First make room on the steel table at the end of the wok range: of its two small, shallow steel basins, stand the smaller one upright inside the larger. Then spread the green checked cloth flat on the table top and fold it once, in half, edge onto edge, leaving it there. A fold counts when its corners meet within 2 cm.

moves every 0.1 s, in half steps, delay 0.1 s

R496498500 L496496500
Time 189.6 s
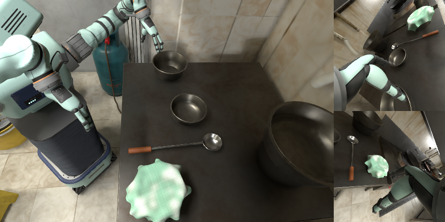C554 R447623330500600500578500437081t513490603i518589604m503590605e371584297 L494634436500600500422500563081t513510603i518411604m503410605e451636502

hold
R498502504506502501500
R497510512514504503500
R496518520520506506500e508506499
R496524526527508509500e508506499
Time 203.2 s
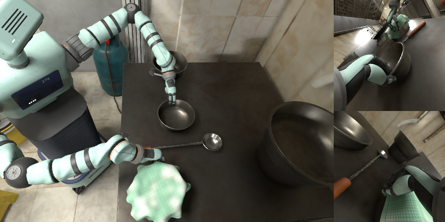C554 R507685323521598502597479510000t512531606i518542605m503542606e405655299 L521688401508597476468526591000t513467604i518457604m504457606e468624485

Rm502486492
Ri497478487
hold
hold
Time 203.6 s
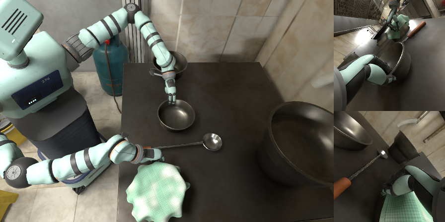C554 R507685323521598502597479510000t512531605i518539605m503542607e405655299 L521688401509597476468526591000t513466604i518457604m504457606e468624485

hold
hold
R495482506 L491476505
R495464510 L491454509
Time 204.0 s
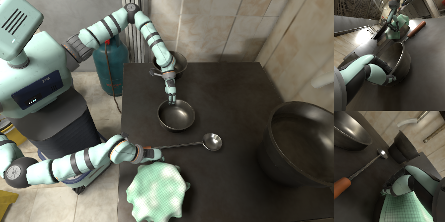C554 R507685323521598502597479510000t512532605i518539605m503542607e405655299 L521688401509597476468526591000t513466604i518457604m504457606e468624485

R493448513 L491430515
R492438517 L490412517t505470483m500515491
R492432519 L492406517
R492432517 L493404515
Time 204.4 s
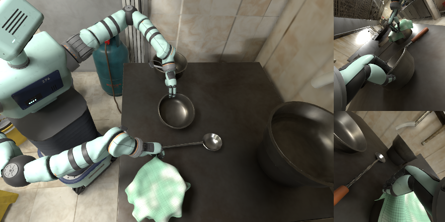C554 R507675326521598502597479510000t512532605i518539605m503543607e406650299 L520675404509597476468525591000t513465604i518456605m504456607e464631491

R492434517 L493406515
R492434517 L492408521e496492502
R492432517 L488416537500498500500
R492432517 L485430557502494502500
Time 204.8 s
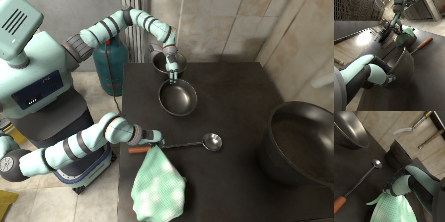C554 R506661330521598502597479510000t512532605i518539605m503543607e407642300 L520656408509597476468525591000t513465604i518456605m504456606e462632493

R490432517 L483454577502488502500i498520489m500516490
R491432513 L479476592504486502500
R489432509500498496500 L479490598506484505500
R487432507501498490500 L479494598506484505500
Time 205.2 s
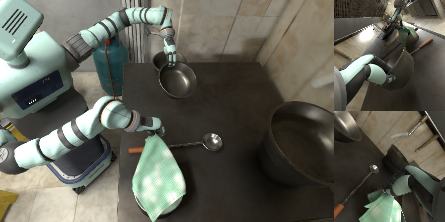C554 R505647333521598502597479510000t512532605i518539605m503543607e408633303 L517646424509597479460523589000t513465604i517456605m504456606e455639500

R487432505502498484500 L477494598506484503500
R486432501502498478500 L479494598508484503500
R484432500504498476500e488484483 L479496598508484505500
R484432498504498478500e485482485 L479496598506484505500
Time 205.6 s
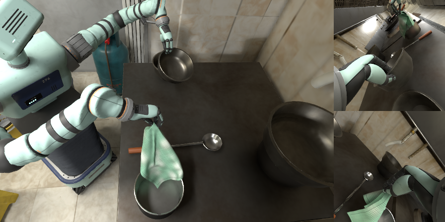C554 R503632334532595503594468511000t512532605i518539604m503543607e406629301 L513646447509598484448518583000t513465604i517455605m504457606e445646506

R484430498502498478500 L478496600506484505500
R484432498502498478500 L479496598506486503500
R486438495502498480500 L481502593506486503500
R488444497504496482500 L484510581506486503500
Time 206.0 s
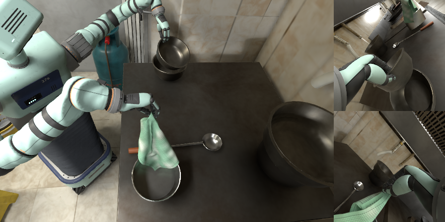C554 R501618334547588506587453512000t512532605i518539604m503542607e403625297 L508646469508599489437514577000t513465604i517455605m504457606e435648510

R488454497502498484500 L487524549504492502500
R490464497501500488500 L492534521t504471484i499521488m501516490
R493476507 L497524514
L499508512
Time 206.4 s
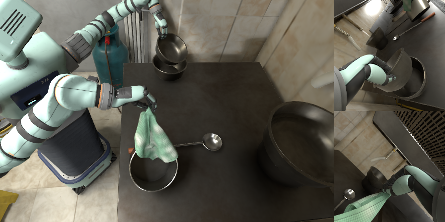C554 R500608332556582509581443512000t512532605i518539604m503542606e401624296 L506651480507600493432510573000t514465604i517455605m504457606e429651511

hold
hold
hold
R501496512
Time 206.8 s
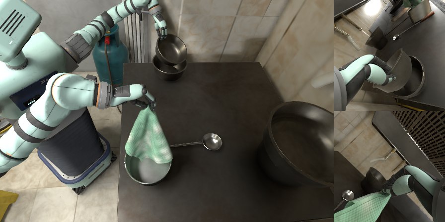C554 R499607332557582509581443512000t512532605i518539604m503542606e401623296 L506652480507600493432510573000t514465604i517455605m503457606e429652511

R500496516
R502496518 Lt503472484
R504496518
R502496516
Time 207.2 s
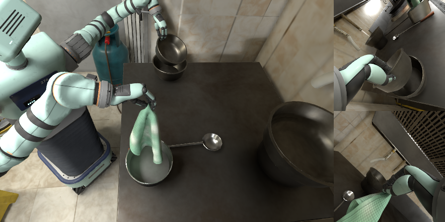C554 R499607333557582509581443512000t512532605i518539604m503542606e402623296 L506652480507600493433510573000t513465604i517455605m503457606e429652512

hold
L501502512
hold
hold
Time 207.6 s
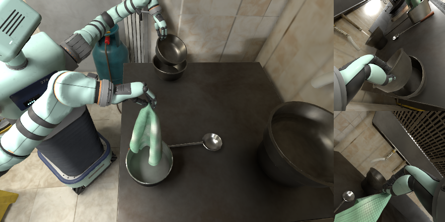C554 R500607334557582509581443512000t512532605i518539604m503542606e402623297 L506652480507600493433510573000t513465604i517455605m503457606e429652512

hold
hold
hold
hold
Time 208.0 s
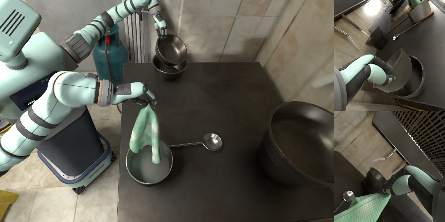C554 R500607333557582509581443512000t512532605i518539604m503542606e402623297 L506652480507600493433510573000t513465604i517455605m503457606e429652512

Lt502472484m502516489
hold
hold
hold
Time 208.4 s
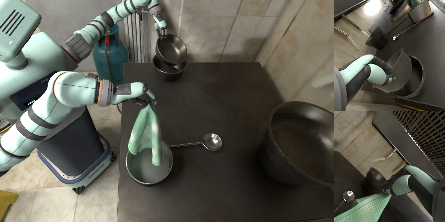C554 R500607333557582509581443512000t512532605i518539604m503542606e402623297 L506652480507600493433510573000t513465604i517455605m503457606e429652512

hold
hold
hold
hold
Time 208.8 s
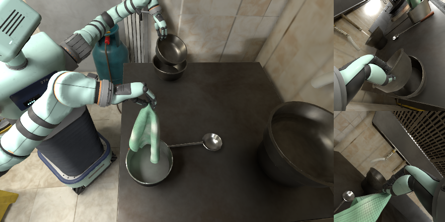C554 R500607333557582509581443512000t512532605i518539604m503542606e402623297 L506652480507600493433510573000t513465604i517455605m503457606e429652512

hold
hold
Lt502472485
hold
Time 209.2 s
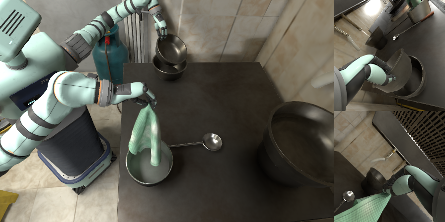C554 R500607333557582509581443512000t512532605i518539604m503542606e402623297 L506652480507600493433510573000t513465604i517455605m503457606e429652511

hold
hold
hold
hold
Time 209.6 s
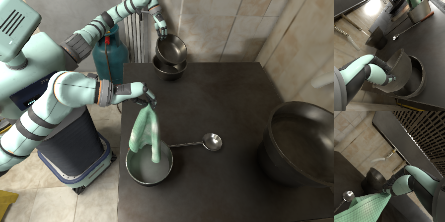C554 R500607333557582509581443512000t512532605i518539604m503542606e402623297 L506652480507600493433510573000t513465604i517455605m503457606e429652512

hold
hold
hold
hold
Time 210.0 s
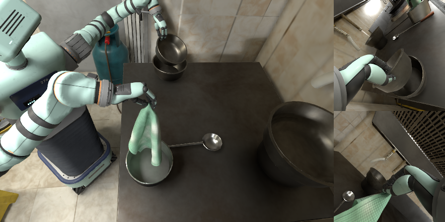C554 R500607333557582509581443512000t512532605i518539604m503542606e402623297 L506652480507600493433510573000t513465604i517455605m503457606e429652512

hold
hold
hold
Lt501472485
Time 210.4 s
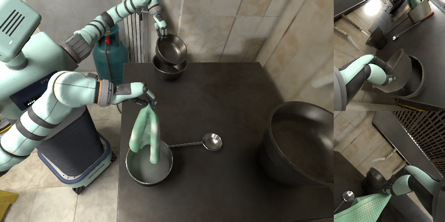C554 R500607333557582509581443512000t512532605i518539604m503542606e402623297 L506652480507600493433510573000t513465604i517455605m503457606e429652512

hold
hold
hold
hold
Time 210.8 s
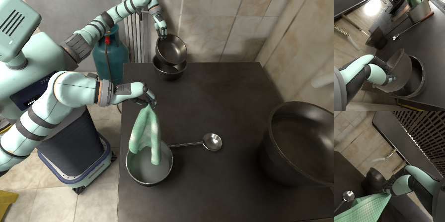C554 R500607333557582509581443512000t512532605i518539604m503542606e402623297 L506652480507600493433510573000t512466604i517456605m503457606e429652512

hold
hold
hold
hold
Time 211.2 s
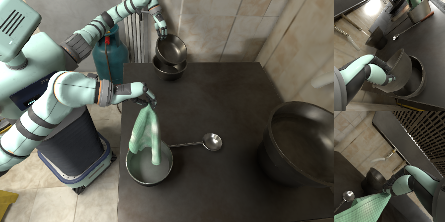C554 R500607333557582509581443512000t512532605i518539604m503542606e402623297 L506652480507600493433510573000t512466604i517456605m503457606e429652512

hold
hold
hold
hold
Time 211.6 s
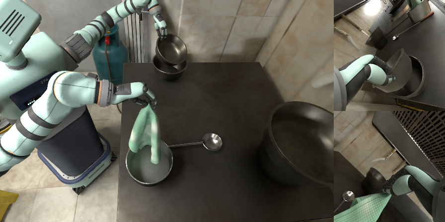C554 R500607333557582509581443512000t512532605i518539604m503542606e402623297 L506652480507600493433510573000t512466604i517456605m503457606e429652512

hold
Lt501473485m502517488
hold
hold
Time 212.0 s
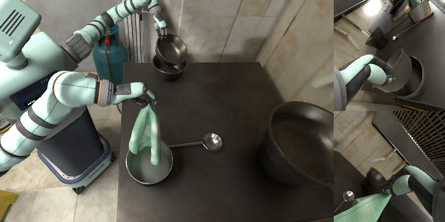C554 R500607333557582509581443512000t512532605i518539604m503542606e402623297 L506652480507600493433510573000t512466604i517456605m503457606e429652512

hold
hold
hold
hold
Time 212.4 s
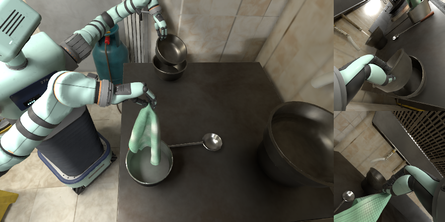C554 R500607333557582509581443512000t512532605i518539604m503542606e402623297 L506652480507600493433510573000t512466604i517456605m503457606e429652512

hold
hold
hold
hold
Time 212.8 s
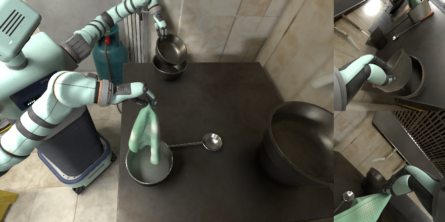C554 R500607333557582509581443512000t512532605i518539604m503542606e402623297 L506652480507600493433510573000t512466604i517456605m503457606e429652512

hold
hold
hold
hold
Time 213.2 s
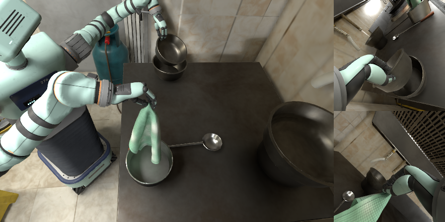C554 R500607333557582509581443512000t512532605i518539604m503542606e402623297 L506652480507600493433510573000t512466604i517456605m503457606e429652512

hold
hold
hold
hold
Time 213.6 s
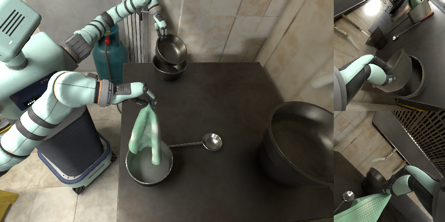C554 R500607333557582509581443512000t512532605i518539604m503542606e402623297 L506652480507600493433510573000t512466604i517456605m503457606e429652512

hold
hold
hold
hold
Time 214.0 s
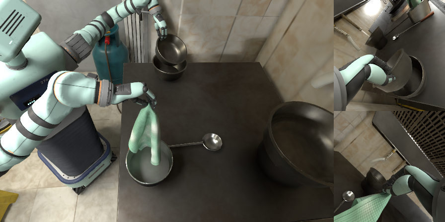C554 R500607333557582509581443512000t512532605i518539604m503542606e402623297 L506652480507600493433510573000t512466604i517456605m503457606e429652512

hold
hold
hold
hold
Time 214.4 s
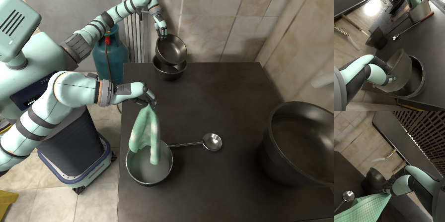C554 R500607333557582509581443512000t512532605i518539604m503542606e402623297 L506652480507600493433510573000t512466604i517456605m503457606e429652512

hold
hold
R501486512500498500500 L501526514
R499476512500496498500 L502552516
R499466512498496496500 L504568516
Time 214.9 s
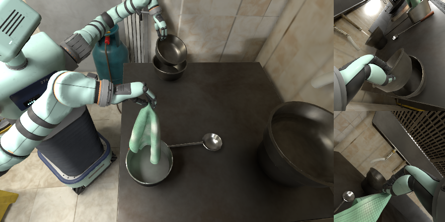C554 R499606333557582509581443512000t512532605i518539604m503542606e402622297 L506654480507600493433510573000t512466604i517456605m503457606e429653511

R499460514498496498500 L506572519
R498456516498496498500 L504564518
R505502515498500500500 L505504513498500500500
Lt501473486m502518487
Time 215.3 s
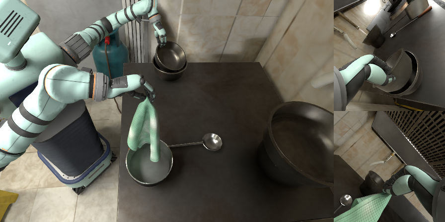C554 R498599333558581511579441515000t512532605i518538604m503542606e402619298 L506664480507600493433510573000t512466604i517456605m503457606e427659511

hold
hold
hold
hold
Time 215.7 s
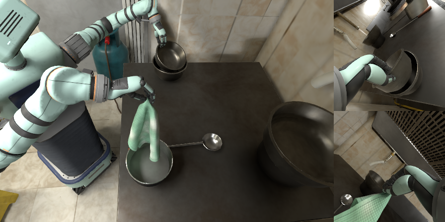C554 R498601333558581511579441514000t512532605i518538604m503542606e402621298 L506664480507600494433510574000t512466604i517456605m503458606e427659511

hold
hold
hold
hold
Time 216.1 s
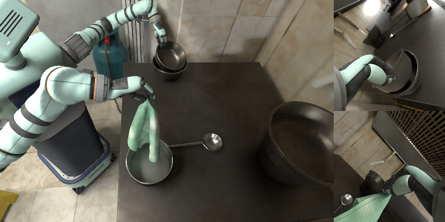C554 R498601333558581511579441514000t512532605i518538604m503542606e402621298 L506664480507600494433510574000t512466604i517456605m503458606e427659511

hold
hold
hold
hold
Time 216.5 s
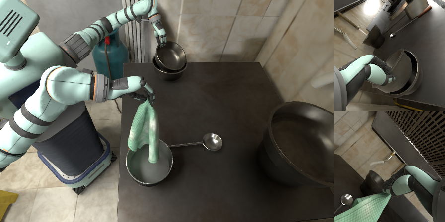C554 R498601333558581511579441514000t512532605i518538604m503542606e402621298 L506664480507600494433510574000t512466604i517456605m503458606e427659511

hold
hold
hold
hold
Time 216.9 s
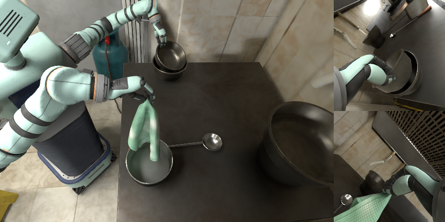C554 R498601333558581511579441514000t512532605i518538604m503542606e402621298 L506664480507600494433510574000t512466604i517456605m503458606e427659511

hold
hold
hold
hold
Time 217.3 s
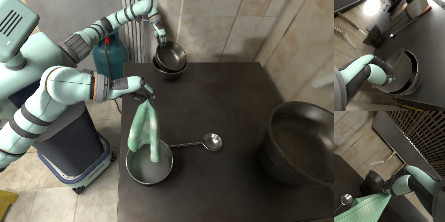C554 R498601333558581511579441514000t512532605i518538604m503542606e402621298 L506664480507600494433510574000t512466604i517456605m503458606e427659511

hold
hold
hold
hold
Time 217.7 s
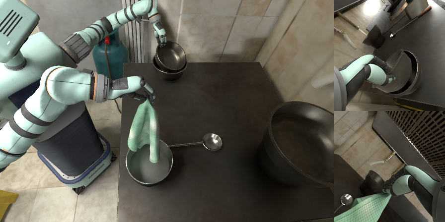C554 R498601333558581511579441514000t512532605i518538604m503542606e402621298 L506664480507600494433510574000t512466604i517456605m503458606e427659511

hold
hold
hold
hold
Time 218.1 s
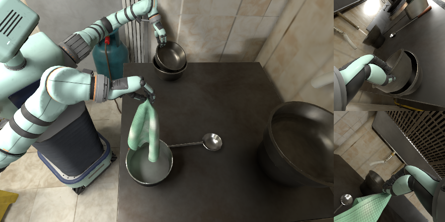C554 R498601333558581511579441514000t512532605i518538604m503542606e402621298 L506664480507600494433510574000t512466604i517456605m503458606e427659511

L503502512498498500500
R505492515 L501502508498490500500
R501482512 L498502504498482500500t500473486
R495474508500498498500 L490500495498474500500
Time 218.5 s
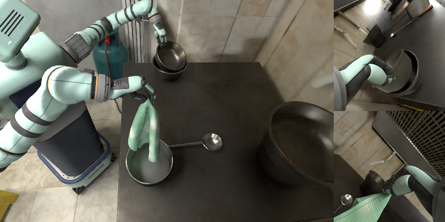C554 R499601334558581510580441514000t512532605i518538604m503542606e402620298 L506664481507600494431510572000t512466604i517456605m503458606e427659511

R488470501500496498500 L485494487498468498500
R486468495502496498500 L482492478500466498500
R487468491502498496500 L482494474500466498500
R490470495500498496500 L486500477500466500500
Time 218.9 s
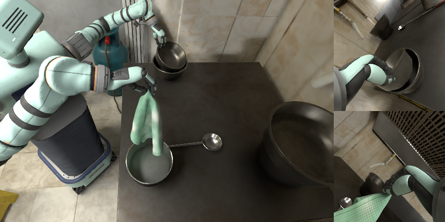C554 R499596336558580512579441516000t512532605i518538604m503542606e402618299 L504665479509599495417510554000t511466604i517456604m503457606e421659512

R494470501500496498500 L490502481500468500500
R495474506 L491502487498474498500
R493482505500498498500 L493500491498482498500
R494490501 L494496495
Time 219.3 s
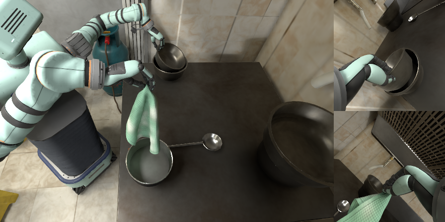C554 R498590335559580513578439517000t512532605i518538604m503542606e402615300 L503666474510599497406511533000t511466604i517456604m503457606e417657513

hold
hold
hold
hold
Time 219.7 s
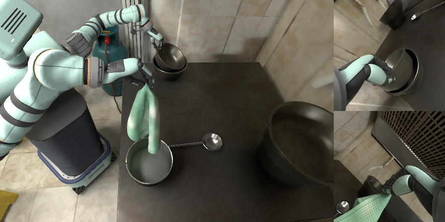C554 R498589335560579514577439518000t512532605i518538604m503542606e402615300 L502666474510599497405511530000t511466604i517456604m503457606e417657513

hold
R494496497 L498496500
R493496493
R493496491 L498496500
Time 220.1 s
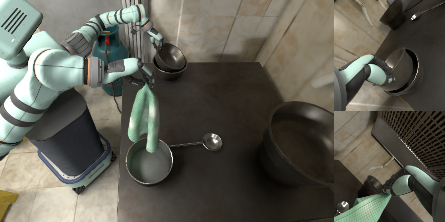C554 R498589335560579514577439518000t512532605i518538604m503542606e402615300 L502666474510599497405511530000t511466604i517456604m503457606e417657513

R493498493 L498496500500498500500
L498496500
Lt502473486i499519489
L498496500
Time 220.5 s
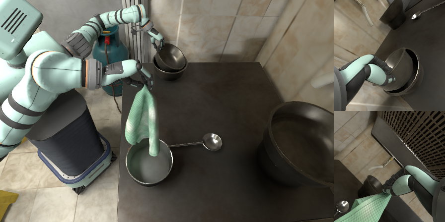C554 R497589334560579514577439518000t512532605i518538604m503542606e401615299 L503666474510599497405510530000t511466604i517456604m503457606e417657513

Le506504499
hold
hold
hold
